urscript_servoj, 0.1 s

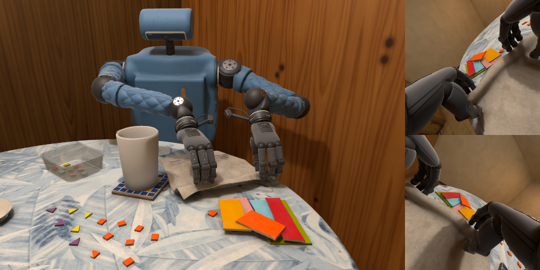R joints 103 -9 -96 63 -143 53 -109, 708 178 800, 31 13 -94, 87 36 34, 38, tips 17 19 124, 26 74 125, 6 74 125, -15 74 121. L joints 67 57 -47 113 36 -79 56, 647 334 792, 17 3 -99, -96 -20 -17, 38, tips 17 -19 124, 26 -74 125, 6 -74 124, -15 -74 121. Torso joints 159. Camera 1354 215 1140, -94 -6 -33, -6 100 0
servoj([1.8044, -0.1491, -1.6767, 1.0978, -2.4871, 0.9177, -1.9083]) # right
rq_move(153) # right
set_thumb([0.017, 0.019, 0.124]) # right
set_index([0.026, 0.074, 0.125]) # right
set_middle([0.006, 0.074, 0.125]) # right
set_ring([-0.015, 0.074, 0.121]) # right
servoj([1.1760, 0.9989, -0.8175, 1.9775, 0.6244, -1.3843, 0.9825]) # left
rq_move(153) # left
set_thumb([0.017, -0.019, 0.124]) # left
set_index([0.026, -0.074, 0.125]) # left
set_middle([0.006, -0.074, 0.124]) # left
set_ring([-0.015, -0.074, 0.121]) # left
set_torso([0.159])

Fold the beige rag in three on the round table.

servoj([1.8547, -0.1729, -1.6390, 1.0310, -2.3111, 0.9617, -2.0503]) # right
rq_move(154) # right
set_thumb([0.016, 0.020, 0.124]) # right
set_middle([0.006, 0.075, 0.125]) # right
set_ring([-0.015, 0.075, 0.121]) # right
servoj([1.2405, 0.9617, -0.8052, 1.9586, 0.6749, -1.4976, 0.9825]) # left
set_index([0.026, -0.075, 0.124]) # left
set_middle([0.006, -0.075, 0.125]) # left
